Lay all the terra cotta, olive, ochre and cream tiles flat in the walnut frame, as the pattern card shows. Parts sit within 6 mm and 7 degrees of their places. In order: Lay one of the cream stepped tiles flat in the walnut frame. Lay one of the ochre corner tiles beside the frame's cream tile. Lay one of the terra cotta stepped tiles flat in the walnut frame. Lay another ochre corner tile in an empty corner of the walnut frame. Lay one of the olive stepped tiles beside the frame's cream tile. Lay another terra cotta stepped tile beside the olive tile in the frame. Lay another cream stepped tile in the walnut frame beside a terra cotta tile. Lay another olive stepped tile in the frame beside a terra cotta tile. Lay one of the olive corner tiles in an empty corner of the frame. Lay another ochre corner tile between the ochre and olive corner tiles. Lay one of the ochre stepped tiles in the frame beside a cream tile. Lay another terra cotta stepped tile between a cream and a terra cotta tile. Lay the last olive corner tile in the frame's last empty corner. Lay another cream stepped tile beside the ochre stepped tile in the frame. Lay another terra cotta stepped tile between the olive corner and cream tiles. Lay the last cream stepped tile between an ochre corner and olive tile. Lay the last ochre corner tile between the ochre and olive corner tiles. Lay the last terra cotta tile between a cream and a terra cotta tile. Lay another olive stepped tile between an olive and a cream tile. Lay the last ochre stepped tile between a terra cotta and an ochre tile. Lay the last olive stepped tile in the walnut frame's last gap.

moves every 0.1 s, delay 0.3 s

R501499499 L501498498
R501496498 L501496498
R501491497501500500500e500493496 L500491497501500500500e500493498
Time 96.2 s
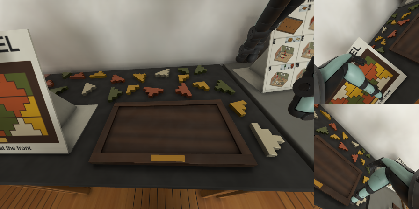C545 R527516277500600500514500599081t513490603i518589604m503589605e596491241 L415516280500600500486500401080t513510603i518411604m503410605e368526233 E509518

R500486496e500485493 L500485496e499486493
R500481495e500479491 L501480494e498478490
R501478496e500476490 L501477495e498474489
R501474498501500500500e499474490 L501474497501500500500e499470489
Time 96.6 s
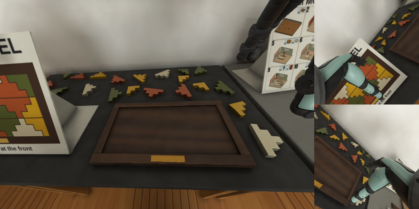C545 R528516277500600501514499599081t513490603i518589604m503589605e596491241 L415515281500600501486501401080t513510603i518411604m503410605e369527233 E509518

R501473499e498473490 L501472498e500469489
R501476500e499475491 L500475499e499471489
R501478499e499476492 L500477499e499472489
R501478499e499476493 L501478498e499472489
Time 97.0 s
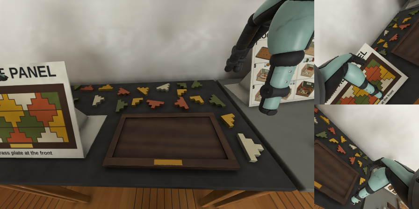C541 R529520284501600501514498599081t513490603i518589604m503589605e597495244 L417520288500600501485501401080t513510603i518411604m503410605e369530238 E509518

R501478499e499476493 L501477498e499471489
R501478499e499476492 L501477498e499470489
R501479499e499477493 L501479499e499471489
R501479499e498477493 L501479499e500471489
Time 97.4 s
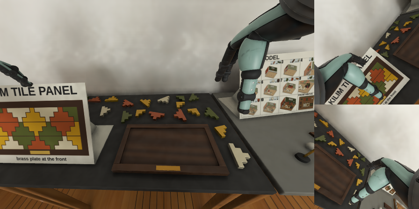C537 R530525293501600501515499599081t513490603i518589604m503589605e597498247 L418524297500600501485501401080t513510603i518411604m503410605e370532242 E509518

R501480499e498478494 L501479499e500472490
R501479499e498479494 L501479499e500472491
R501480500e498479494 L501479499e500472491
R501480500e498479495 L501479499e501472491
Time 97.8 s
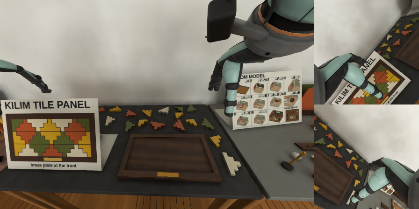C533 R532529300501600501515499599081t513490603i518589604m503589605e598500251 L420529305500600501484501401080t513510603i518411604m503410605e371532246 E509518

R501481499e498479495 L501480499e501472492
R502479499e498479494 L501479499e501471492
R502479500e498479495 L501479499500500500500e501470492
R501480500e498478495 L501479500e502470491
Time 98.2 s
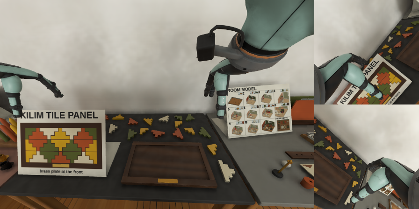C530 R533533308501600501515499599081t513490603i518589604m503589605e598503255 L421532313500600501484501401080t513510603i518411604m503410605e372532249 E509518

R501481500e497479495 L501479500e502470491
R501481499499500500500e498480496 L501480499e502471492
R501480500e497479496 L501479499e502470492
R501481500e498479496 L501481500e502469492
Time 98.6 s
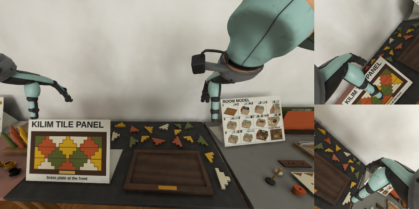C527 R534536315501600501516499599081t513490603i518589604m503589605e598505259 L422535320500600501484501401080t513510603i518411604m503410605e373531252 E509518

R502485500e499481497 L501485500500500500500e501472492
R502490500e499488498 L501490500e502480494
Re499495500 Le502490497
R501499500 L501497500500500500500
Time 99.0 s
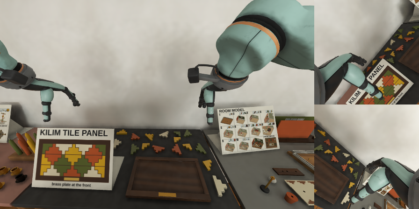C524 R535540321501600500516500599081t513490603i518589604m503589605e598506263 L423539327500600501484501401080t513510603i518411604m503410605e375530254 E509518

R501498500500500501500
hold
L501497497
hold
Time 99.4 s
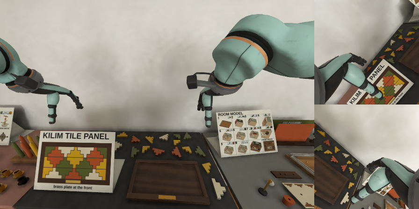C524 R536542323500600500516500599081t513490603i518589604m503589605e598506264 L424541329500600500484500401080t513510603i518411604m503410605e376527254 E509518

B505499506
B516495518
B530491534
B543489547
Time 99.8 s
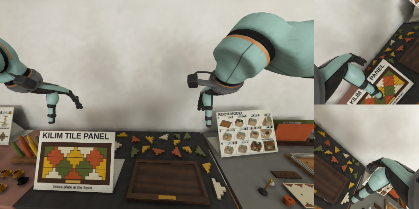C524 R536541323500600500516500599081t513490603i518589604m503589605e598506263 L424541328500600500484500401080t513510603i518411604m503410605e376527254 E509518

B551487556
B555486561
B554487560
B549488554
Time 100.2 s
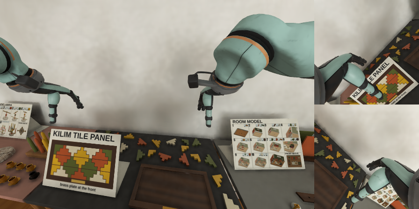C524 R536541324500600500516500599081t513490603i518589604m503589605e598507261 L424541329500600501483501401080t513510603i518411604m503410605e376527256 E509518

B540490544
B528493531
B513496515
hold
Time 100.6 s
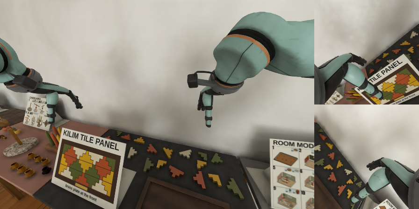C524 R536542322500600499516501599081t513490603i518589604m503589605e597506258 L424541328500600500484500401080t513510603i518411604m503410605e374527252 E509518

hold
hold
hold
hold
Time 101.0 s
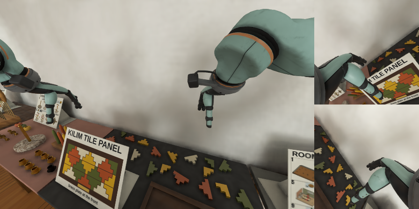C524 R536541322500600500516500599081t513490603i518589604m503589605e598506262 L424540327500600500483500401080t513510603i518411604m503410605e375528253 E509518

hold
hold
hold
hold
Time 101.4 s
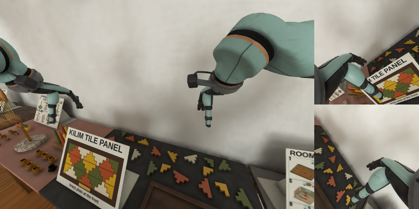C524 R536541323500600500516500599081t513490603i518589604m503589605e598506263 L424541329500600500484500401080t513510603i518411604m503410605e376527254 E509518

E500501
E495514
L501499500 E485541
E472575
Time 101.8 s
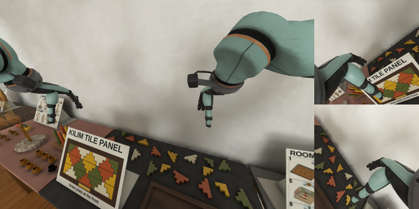C524 R536541323500600500516500599081t513490603i518589604m503589605e598506264 L424541328500600500483500401080t513510603i518411604m503410605e376527254 E509518

E462602
E458613
E461604
E471577
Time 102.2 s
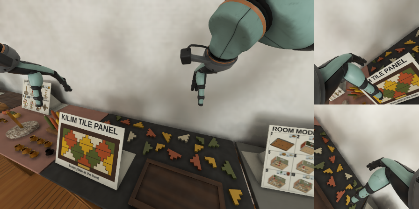C535 R529537326500600500508500600081t513490603i518589604m503589605e595502272 L416536324500600500491500400080t513510603i518411604m503410605e374523246 E505530

hold
hold
hold
hold
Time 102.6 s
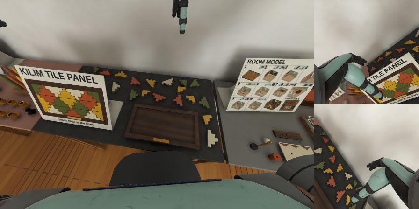C559 R512529335500600500492500600081t513490603i518589604m503589605e587494292 L402529314500600500507500400080t513510603i518411604m503410605e373515231 E496554

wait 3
R501499499
R498502498498500503500
R492507496495501507500e499505505
R485512493491501512500e498506506
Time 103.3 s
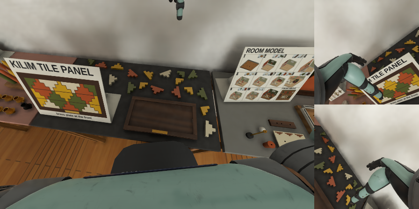C562 R511528336500600500491500600081t513490603i518589604m503589605e586493294 L401528313500600500509500400080t513510603i518411604m503410605e373514229 E495556

R477515490487503517500e498510509
R470518487481505523500e499514512
R464517483475508528500e499517514
R459513479469512532500e499521516
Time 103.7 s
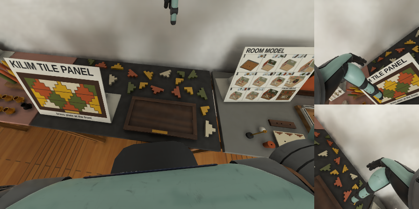C562 R506532334490599492491507599081t513490603i518589604m503589605e586495295 L401528313500600500509500400080t513510603i518411604m503410605e373514229 E495556

R457507478462517536500e499527518
R456498481453522539500e501531518
R459488488444527539500e501535518
R465480501436531539500e503537516
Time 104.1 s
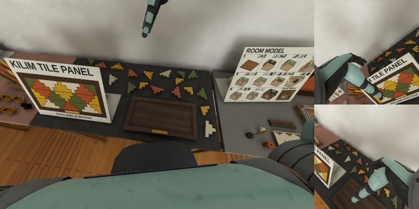C562 R489539326452579463494540592081t513490603i518589604m503590605e584502301 L401528313500600500509500400080t513510603i518411604m503410605e373514229 E495556

R474479518429534538500e504542515
R486483536422537535500e504544513
R499495552416537533500e503547511
R511514563413538533500
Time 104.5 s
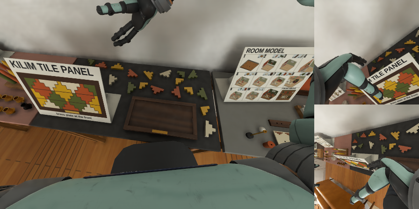C562 R469533321409501458484591538081t513490603i518589604m503590605e584515308 L401528313500600500509500400080t513510603i518411604m503410605e373514229 E495556

R523536567411538531500
R531558561413538530500
R538576549416539528500
R542587533421540526500e505543495
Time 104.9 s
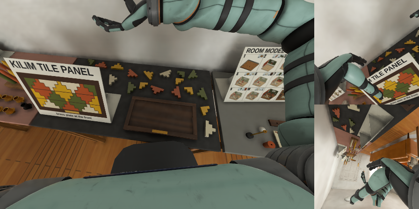C562 R467530345423457548436560452081t513490603i518589604m503590605e585534313 L401528313500600500509500400080t513510603i518411604m503410605e373514229 E495556

R544591516428540522500e505537493
R543586501436539518500e505534492
R541576490445538514500
R538564483454535509500
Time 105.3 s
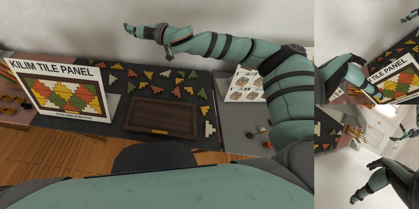C562 R483564369473537589406470483081t513490603i518589604m503590605e588553312 L401528313500600500509500400080t513510603i518411604m503410605e373515229 E495556

R534551480462531506500e504520491
R529540480470526503500e503518492
R524530482477521501500e502514494
R518521485483516500500e501509496
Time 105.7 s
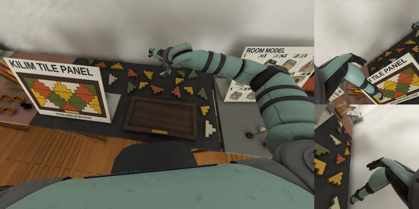C562 R501599365496592539427470561081t513490603i518589604m503590605e590566308 L401528313500600500509500400080t513510603i518411604m503410605e373514229 E495556

R511512490489510500500e500505497
R505505495
R502500498499501499500
hold
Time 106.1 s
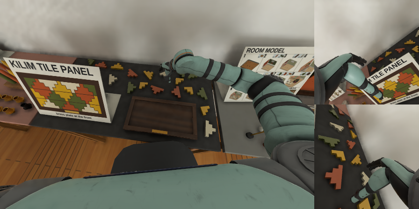C562 R512614357500600504452496588081t513490603i518589604m503590605e592573305 L401528313500600500509500400080t513510603i518411604m503410605e373514229 E495556

hold
R501499499
hold
hold
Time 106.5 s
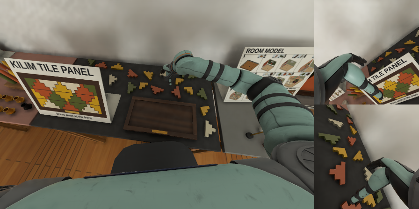C562 R513616356500600500456500590081t513490603i518589604m503590605e592573305 L401528313500600500509500400080t513510603i518411604m503410605e373515229 E495556

R502497498
hold
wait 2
R502502505t500505501i500495501m500494500
R503506513t500511501i500489501m500489500
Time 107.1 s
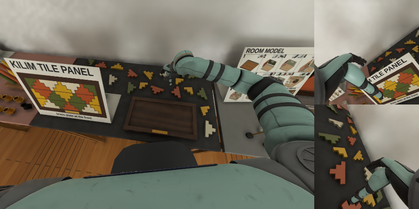C562 R513616355500600500455500590081t513490603i518589604m503590605e592573305 L401528313500600500509500400080t513510603i518411604m503410605e373514229 E495556

R504511521t500505501i500497501m500498500
R505515529t500516502i500490501m500494500
R505518535500500501500t500503500i500497500
R506519538t500509501i500495501m500496500
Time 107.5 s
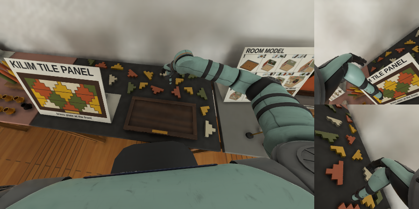C562 R514618360501600500455500590073t513496605i518581606m503582605e592574305 L401528313500600500509500400080t513510603i518411604m503410605e373514229 E495556

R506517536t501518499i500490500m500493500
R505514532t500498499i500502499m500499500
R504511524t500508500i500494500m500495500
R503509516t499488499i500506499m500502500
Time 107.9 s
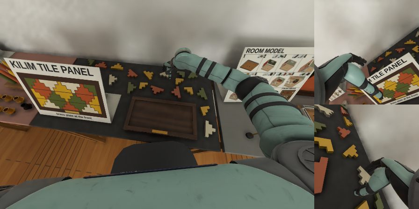C562 R516626375500600499455501589061t513504605i518578606m503579605e585576307 L401528313500600500509500400080t513510603i518411604m503410605e373514229 E495556

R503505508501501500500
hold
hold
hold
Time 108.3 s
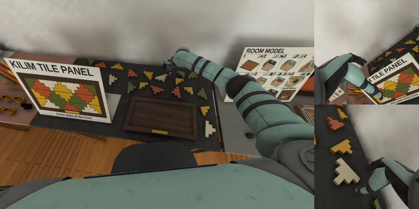C562 R517632385500600499456501590055t513508605i518575606m504576605e577577309 L401528313500600500509500400080t513510603i518411604m503410605e373515229 E495556

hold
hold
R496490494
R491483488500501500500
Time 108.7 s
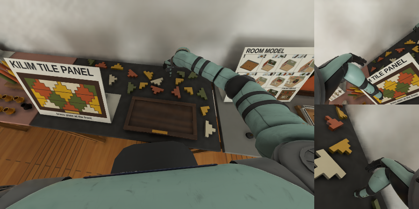C562 R517632385500600499456500590064t512501605i518578606m503578605e576577309 L401528313500600500509500400080t513510603i518411604m503410605e373515229 E495556

R485486481500503500500
R479495475500503500500
R477504473500503500500
R478510473500503500500
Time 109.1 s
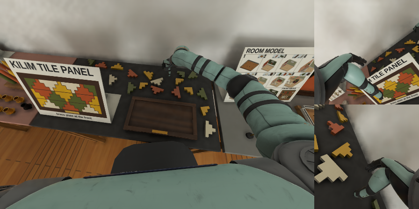C562 R514628382500600500457500590064t512501605i518578606m503578605e577576309 L401528313500600500509500400080t513510603i518411604m503410605e373515229 E495556

R483509479500503500500
R488506485
R494503492
hold
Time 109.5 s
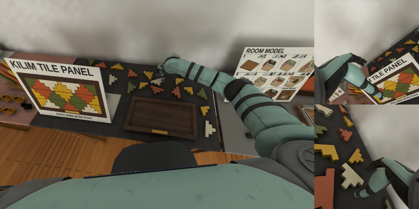C562 R505630371500600500462500592064t512501605i518578606m503578605e576580308 L401528313500600500509500400080t513510603i518411604m503410605e373515229 E495556

hold
hold
R499505499500500501500
R497512499
R497513499
